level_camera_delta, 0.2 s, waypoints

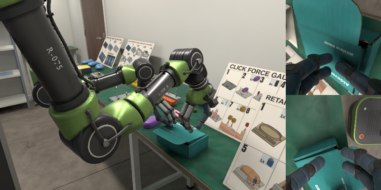R 154 373 680, -12 99 0, -90 -11 -43, 24, tips 0 -21 145, 12 20 147, -12 20 147. L 87 419 800, 57 74 -35, -44 64 63, 4, tips 0 11 145, 12 -10 147, -12 -10 147. Base. Camera 505, -2 35 94, 100 5 0

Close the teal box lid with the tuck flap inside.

R500502512495487497501t500500500i500499500m500500500 L499500499500500500502t500502501i500499500m500500500 B500499500
